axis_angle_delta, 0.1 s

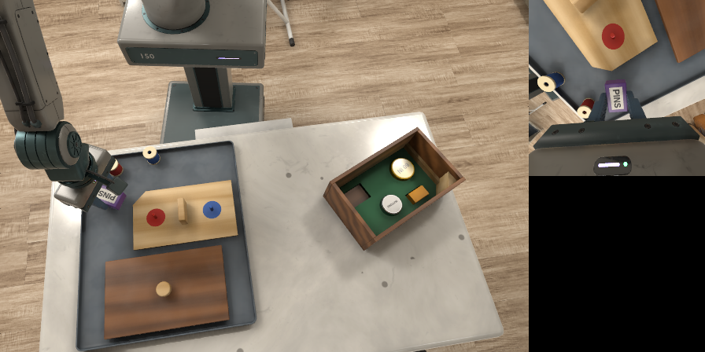R 535 -98 54, 0 0 -100, 95 -30 0, 35. Camera 781 224 772, -38 0 -92, -2 100 1

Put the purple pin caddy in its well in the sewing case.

position: -0.2 4.1 2.4; rotation: 0.00 -0.01 1.00 2.6; gripper: 0.0
